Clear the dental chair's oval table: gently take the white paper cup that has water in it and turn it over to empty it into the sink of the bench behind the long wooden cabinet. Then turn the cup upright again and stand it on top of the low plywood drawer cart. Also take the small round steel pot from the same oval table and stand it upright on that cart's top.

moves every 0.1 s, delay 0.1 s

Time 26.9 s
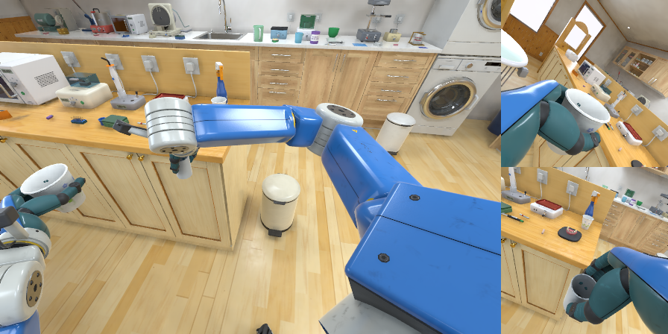C542 R451584347464593511527500596034t516520624i521569625m504569625e539557343 L403574320520516597598500480028t516474624i521429625m504433625e420631214 E470541

B497466492
B496456490
B495447488
B495441486
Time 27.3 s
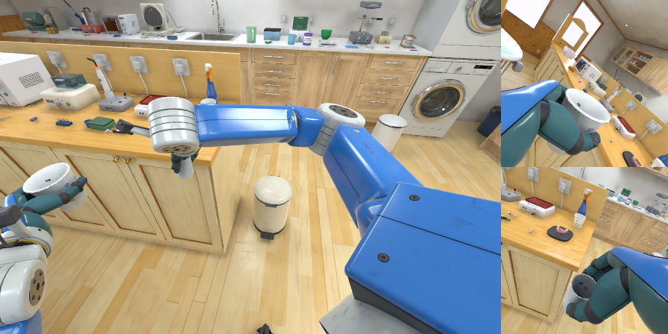C541 R453584348464593511527499596034t516520624i521569625m504569625e542557343 L404575321520515597598499480028t516474624i521429625m504433625e423631216 E470541

B494437485
B494432484
B493430484
B493427483
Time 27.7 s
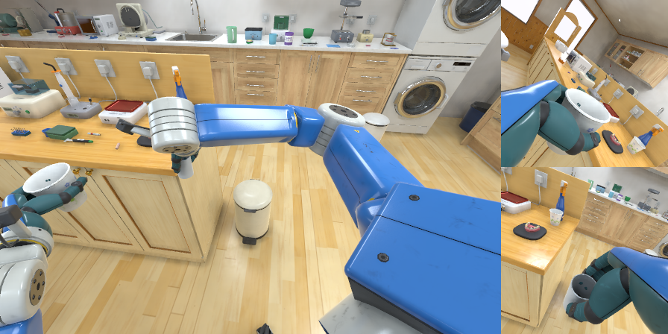C542 R452584347464593510527500596034t516520624i521569625m504569625e540557342 L403574320520516597598500480028t516474624i521429625m504433625e421631215 E470541

B493429483
B494431483
B494435484
B495440486
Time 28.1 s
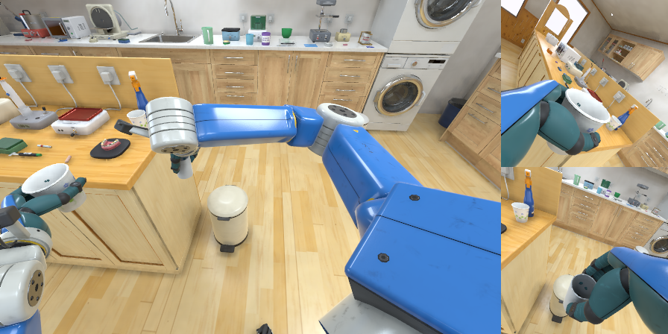C542 R451584347464593510527500596034t516520624i521569625m504569625e539557342 L403574320520516597598500480028t516474624i521429625m504433625e420631214 E470541

B495447488
B496455489
B496463491
B498474494
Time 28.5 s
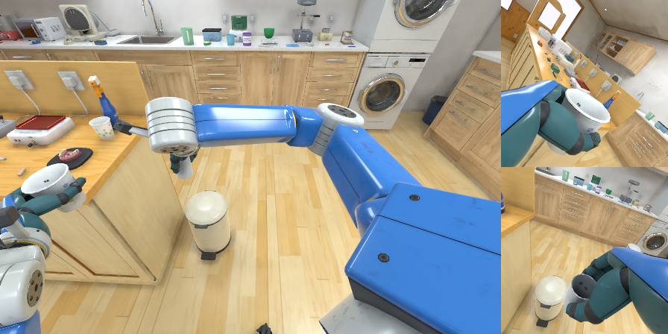C542 R451584347463593510527500596034t516520624i521569625m504569625e538557342 L402574320520516597598500480028t516474624i521429625m504433625e419631213 E470541

B499484496
Rt500511498i499493498 B500493498
B502494499
B506488500
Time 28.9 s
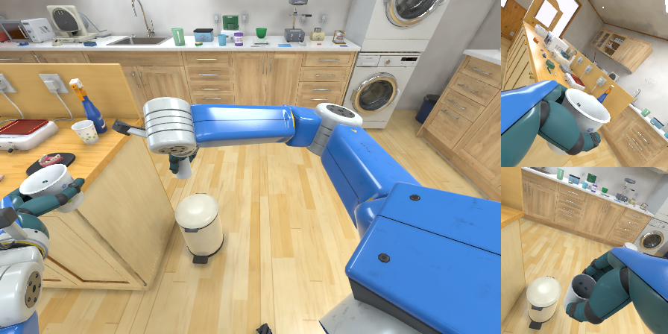C542 R451584347464593510527500596034t516520624i521569625m504569625e537557342 L402574320520516597598500480028t516474624i521429625m504433625e419631213 E470541

B510478500
B513469499
B517460499
B520453498
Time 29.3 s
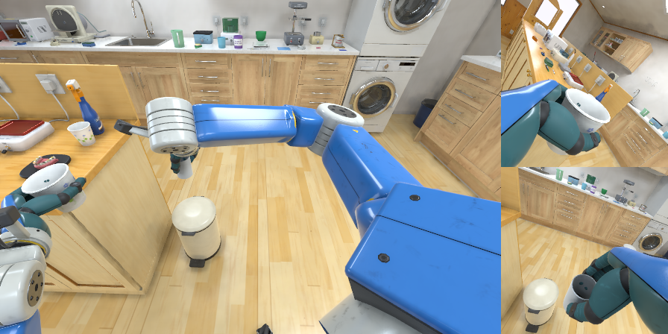C541 R452584348464593511527499596034t516520624i520569625m504569625e541557344 L403575321520515597598499480028t516474624i521429625m504433625e423631216 E470541

B522449498
B525444498
B527439498
B528436498
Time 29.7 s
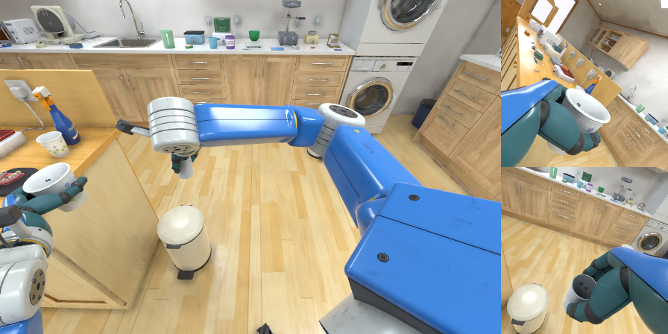C541 R452584348464593511527500596034t516520624i520569625m504569625e540557343 L403574321520516597598500480028t516474624i521429625m504433625e421631215 E470541

B529433497
B530432497
B529433497
B528435498
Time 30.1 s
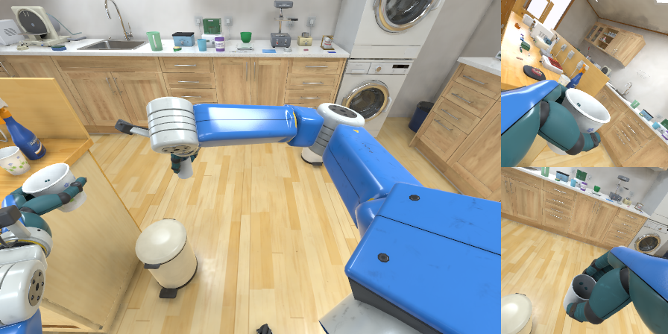C542 R452584347464593510527500596034t516520624i520569625m504569625e540557343 L403574320520516597598500480028t516474624i521429625m504433625e421631214 E470541

B527437498
B526441498
B523446498
B521452498
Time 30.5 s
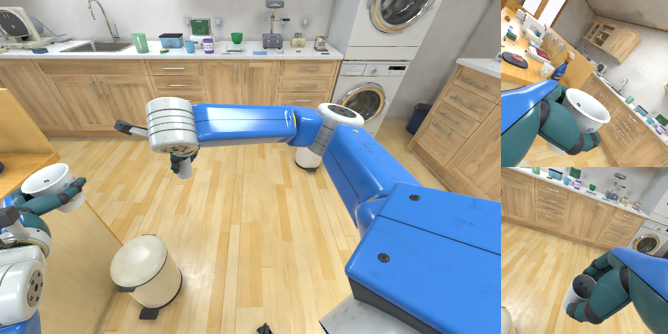C542 R451584347464593510527500596034t516520624i520569625m504569625e539557342 L403574320520516597598500480028t516474624i521429625m504433625e420631214 E470541

Lt499496500i500501500m500504498 B518459498
B515467498
B511475499
B507483499
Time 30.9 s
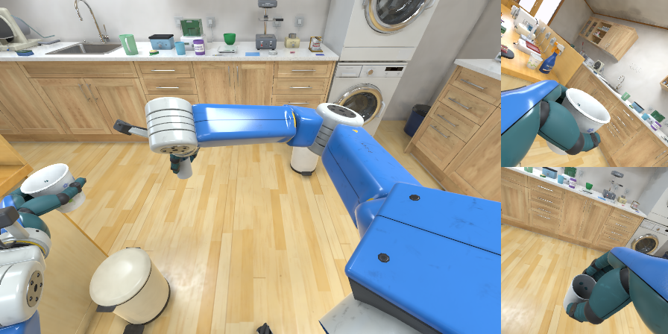C542 R451584347464593510527500596034t516520624i520569625m504569625e538557341 L402574320520516597598500480029t515475624i521429625m504433625e419631213 E470541

B503492500
B503496501
Lt501496500i500503500m500500501 B508493502
B514486503
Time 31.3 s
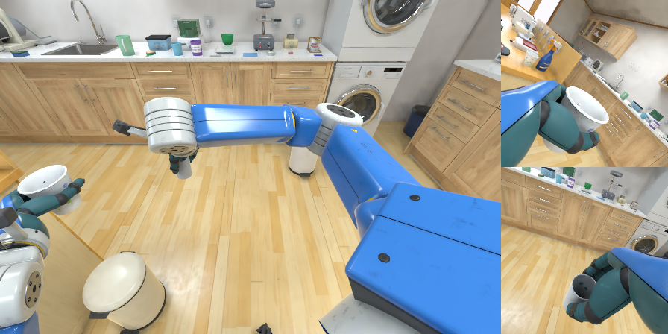C542 R451584347464593510527500596034t516520624i520569625m504569625e538557342 L402574320520516597598500480026t514473624i521429625m504436624e419631213 E470541

Lm500501501 B521478504
Lt502496499i500504499 B527472505
B533466507
B538463508
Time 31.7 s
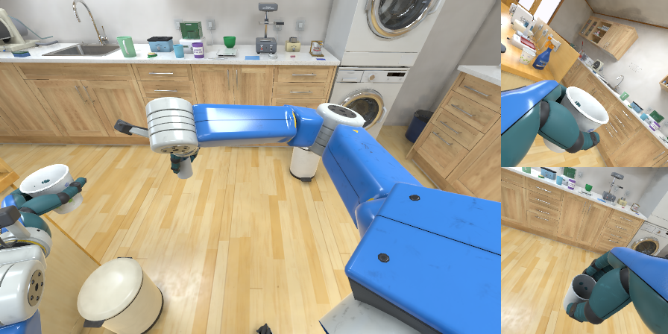C541 R452584348464593511527499596034t516520624i520569625m504569625e541557344 L403574321520515597598500480025t515473624i521429625m504436625e422631216 E470541

B543458509
B546455510
B549451510
B551450510
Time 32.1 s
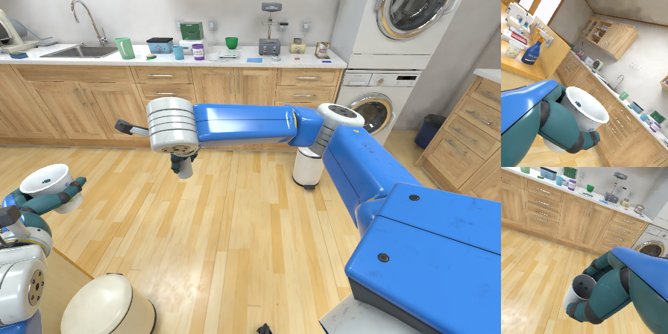C541 R452584348464593511527500596034t516520624i520569625m504569625e540557343 L403574321520516597598500480024t515472624i521430624m504436625e421631215 E470541

B552449511
B552448511
B552448511
B551450510
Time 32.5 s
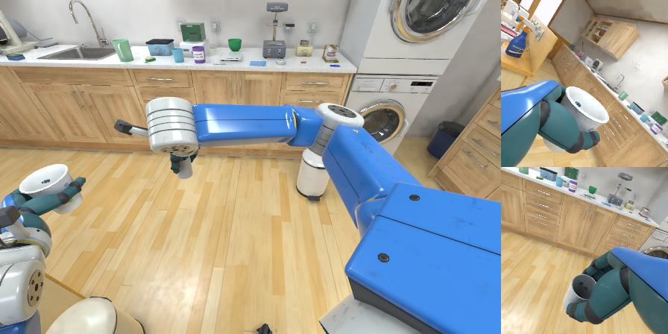C542 R451584347464593510527500596034t516520624i520569625m504569625e539557342 L403574320520516597598500480024t515472624i521430624m504436625e421631214 E470541

B548453510
B544457509
B539462508
B534466507
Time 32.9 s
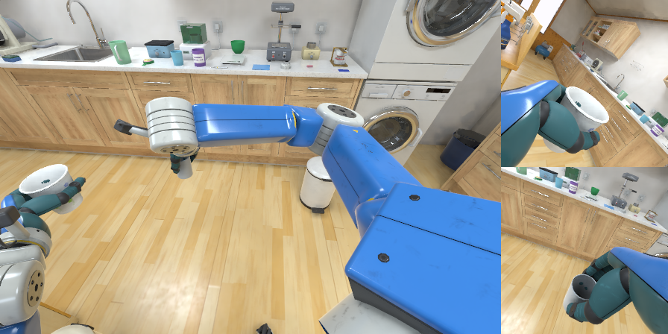C542 R451584347464593510527500596034t516520624i520569625m504569625e539557341 L403574320520516597598500480024t515472624i521430624m504436625e420630213 E470541

B528471506
B523477505
B516484503
B510490502
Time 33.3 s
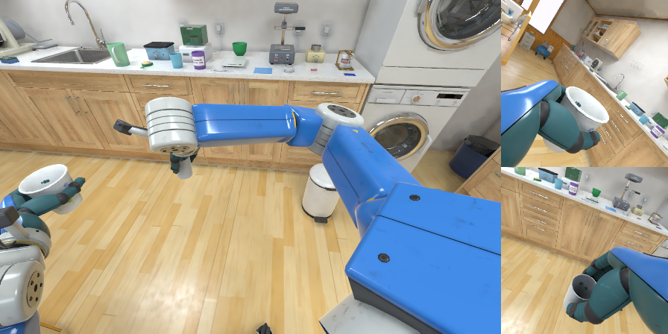C542 R451584347464593510527500596034t516520624i520569625m504569625e538557341 L403574320520516597598500480024t515472624i521430624m504436625e420631213 E470541

B505496501
B507498502
B514496504
B524492507
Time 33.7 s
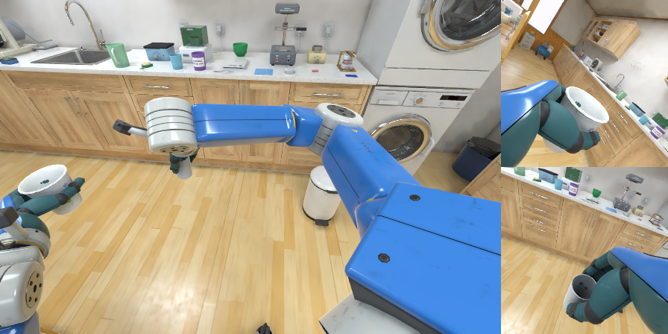C542 R451584347464593511527500596034t516520624i520569625m504569625e538557343 L402574320520516597598500480024t515472624i521430624m504436625e420631214 E470541

B532489510
B541487512
B549485514
B556483516
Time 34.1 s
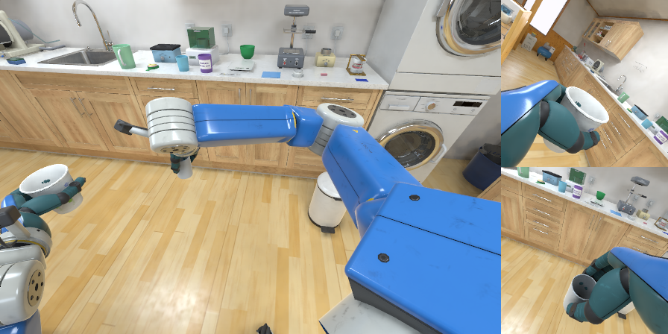C541 R451584348464593511527500596034t516520624i520569625m504569625e539557343 L403574320520516597598500480024t515472624i521430624m504436625e421631215 E470541

B560481518
B564480519
B568480520
B570479521
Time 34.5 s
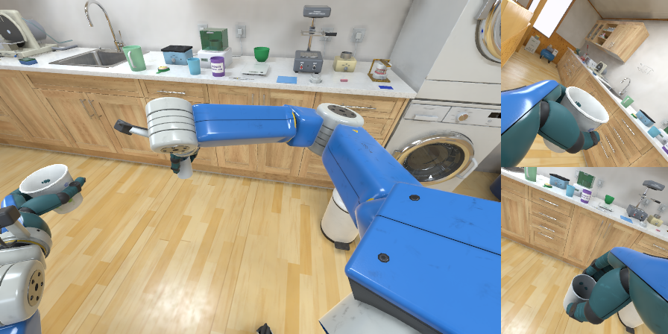C542 R451584347464593510527500596034t516520624i520569625m504569625e539557343 L403574320520516597598500480024t515472624i521430624m504436625e421631214 E470541

B570479521
B569479520
B567479519
B563480519
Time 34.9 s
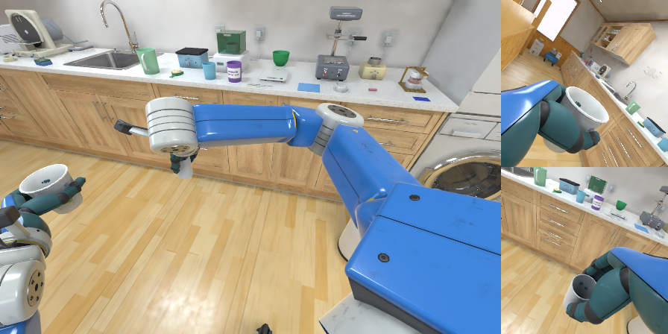C542 R451584347464593510527500596034t516520624i520569625m504569625e539557342 L403574320520516597598500480024t515472624i521430624m504436625e420631214 E470541

B559482518
B553484516
B547485513
B539488511
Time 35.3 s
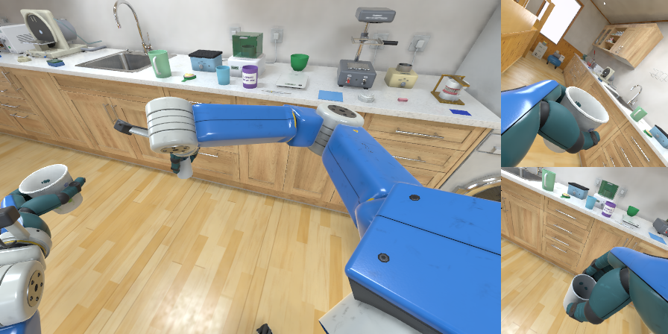C542 R451584347464593510527500596034t516520624i520569625m504569625e539557342 L403574320520516597598500480024t515472624i521430624m504436625e420631213 E470541

B530491509
B522493507
B512496504
B506499501
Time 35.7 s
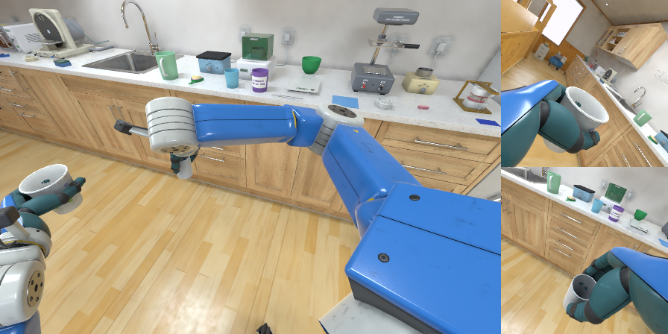C542 R452584347464593510527500596034t516520624i520569625m504569625e539557341 L403574320520516597598500480024t515472624i521430624m504436625e421631213 E470541

B507500501
B515501503
B525501505
B534502507
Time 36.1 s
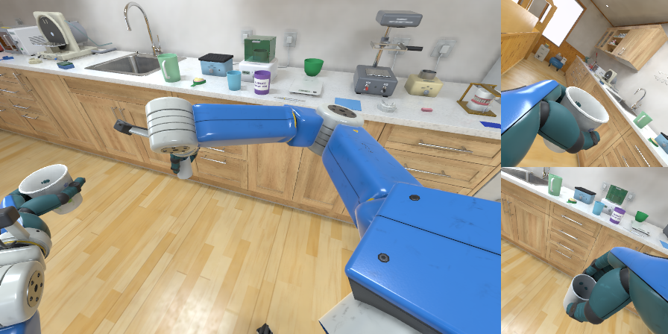C541 R451583347463592511527499596034t516520624i520569625m504569625e538557344 L403574320520515597598500480024t515472624i521430624m504436625e420631215 E470541

L498501503 B543502508
B551503510
B558504511
B563505512
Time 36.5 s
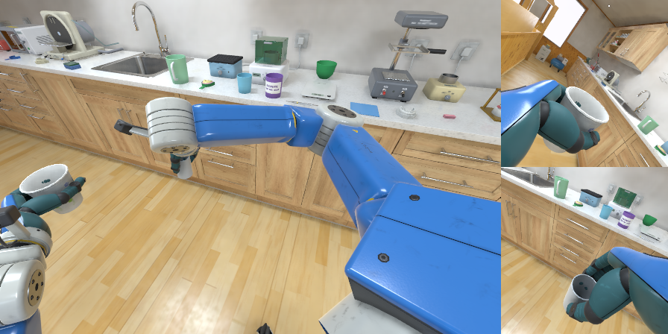C542 R451584348464593511527500596034t516520624i520569625m504569625e539557343 L403574320520516597598500480024t515472624i521430624m504436625e420631215 E470541

B566505513
B571504514
B574504515
B574505515
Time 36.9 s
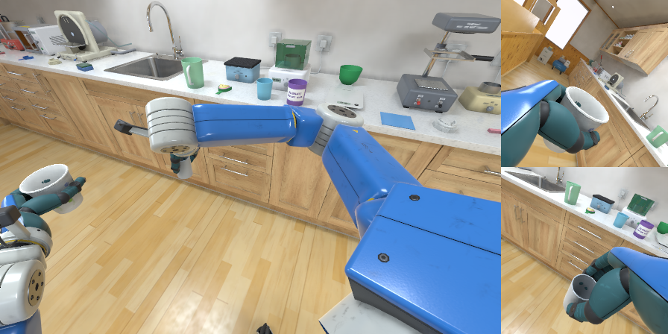C542 R451584347464593511527500596034t516520624i520569625m504569625e539557343 L403574320520516597598500480024t515472624i521430624m504436625e420631215 E470541

B573505514
B572505514
B569504513
Lt501496499i499501500 B565504513
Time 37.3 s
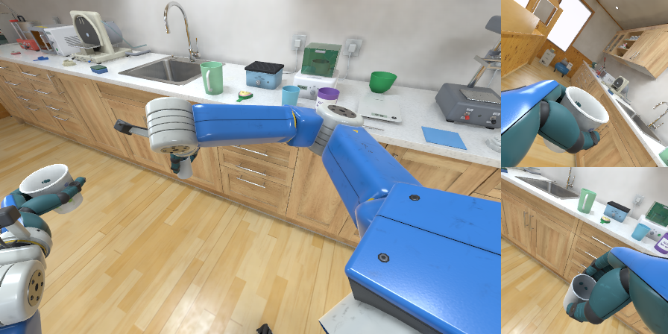C542 R452584347464593510527500596034t516520624i520569625m504569625e539557342 L403574320520516597598500480024t515472624i521430624m504436625e421631214 E470541

B561503512
B554503511
B547503509
B539503508
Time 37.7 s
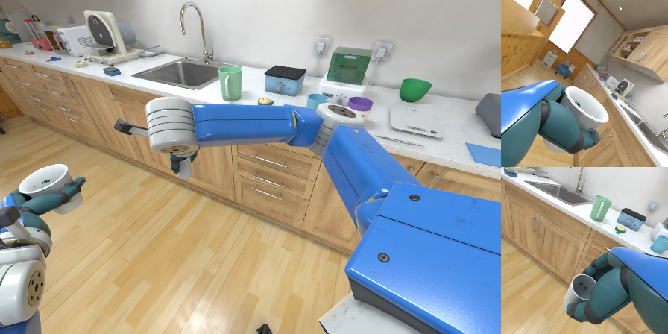C542 R452584347464593510527500596034t516520624i520569625m504569625e540557342 L403575320520516597598500480024t516472624i520429624m504436625e421631213 E470541

B531502506
B521501504
B512501502
hold
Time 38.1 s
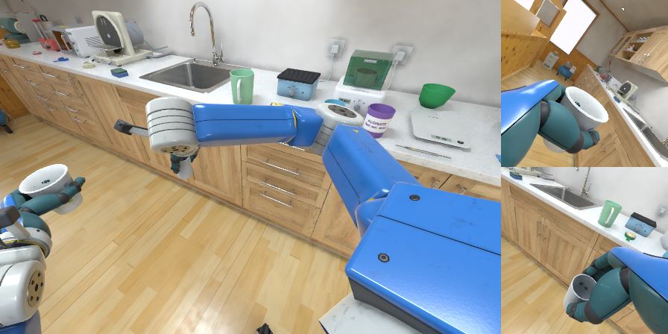C542 R452584347464593510527500596034t516520624i520569625m504569625e540557342 L403575320520516597598500480024t516472624i520429624m504436625e421631213 E470541

hold
hold
hold
hold
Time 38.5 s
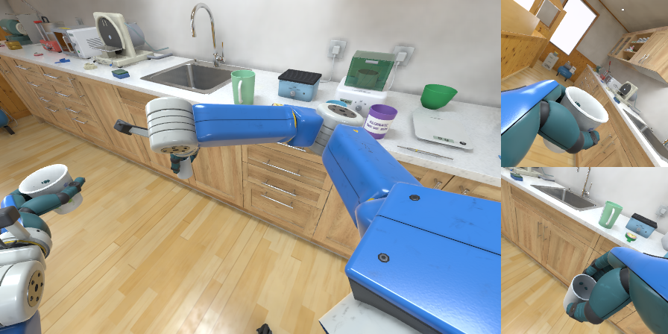C542 R452584347464593511527500596034t516520624i520569625m504569625e539557343 L403574320520516597598500480024t516472624i520429624m504436625e420631214 E470541

hold
hold
hold
E507500
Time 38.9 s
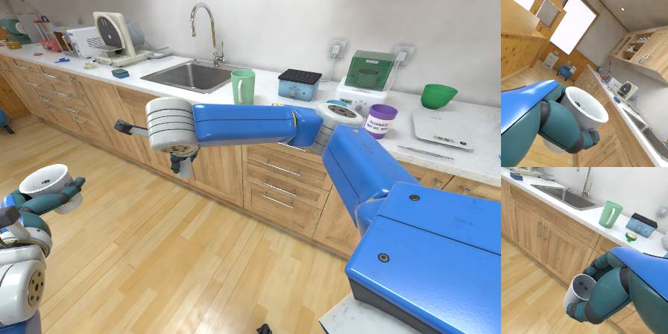C542 R452584347464593510527500596034t516520624i520569625m504569625e539557342 L403574320520516597598500480024t516472624i520429624m504436625e421631214 E470541

E530501
E562503
E592504
E606504
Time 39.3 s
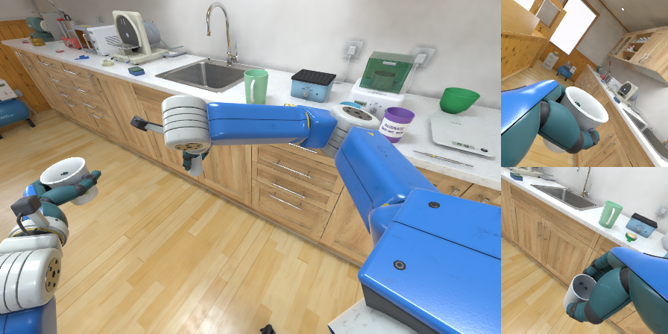C542 R463584351465593514536500593034t516520624i520569625m504569625e550557338 L412574328529516594596500471024t516472624i520429624m504436625e420631221 E476541

Ri501494499 E597504
E568503
hold
hold
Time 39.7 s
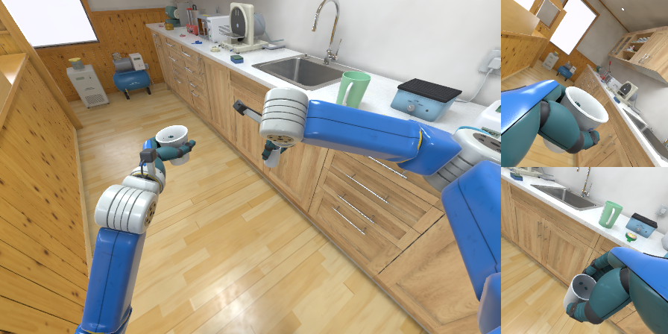C543 R514584354473593526570500572034t516520624i522569625m504570625e589557308 L459574353563516576577500436024t516472624i520429624m504436625e424630252 E499542

Lt500497500i501503500
hold
hold
hold
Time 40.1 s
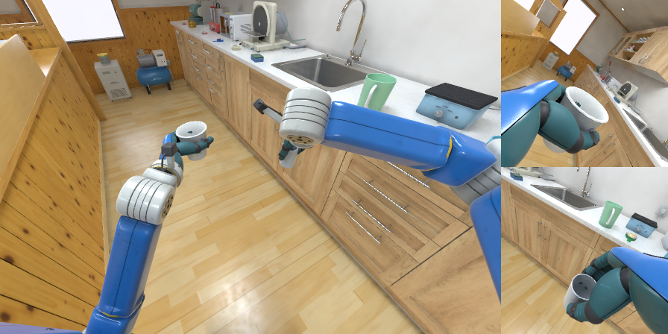C543 R521583353475593528573500568034t516520624i522569625m504570625e593557303 L465574355567516572573500432024t515472624i521429625m504436625e425630255 E502542

hold
B504501500
B512504499
B522508497
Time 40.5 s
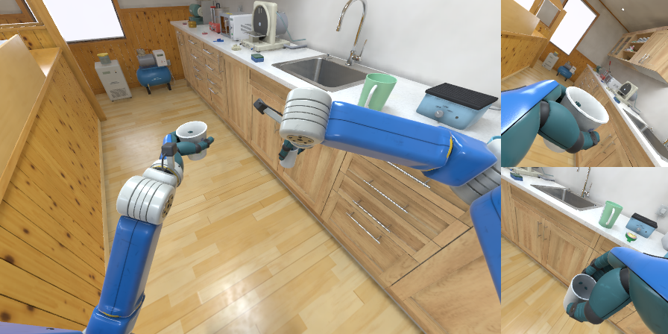C543 R521583353475593528573500568034t516520624i522569625m504570625e593557304 L465574355567516572573500432024t515472624i521429625m504436625e425630256 E502542

B532512496
Rt502511499i499493499 B541516496
B549519495
B556521494
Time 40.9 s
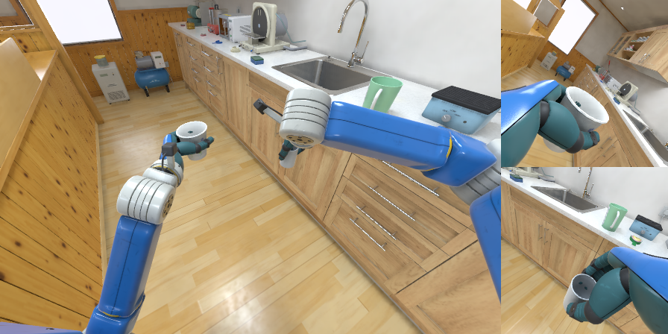C543 R521583353474593528573500568034t516520624i522569626m504570625e592557306 L465574356567516572573500432024t515472624i521430625m504436625e423630259 E502542

B561522493
B565523493
B566524493
B566524493
